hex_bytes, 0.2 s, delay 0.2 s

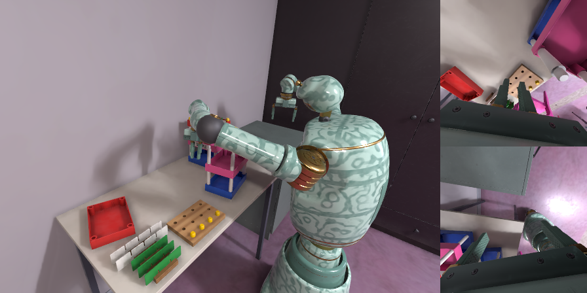R 396 376 1251, 0 100 -1, 96 0 -27, 110. L -94 457 869, -6 97 -23, 97 0 -24, 20. Base. Camera 679, 2 42 91, 100 -4 0

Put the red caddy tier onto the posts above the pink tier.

80080080080080080000074E6CC97F7CA89665CD1F800800800
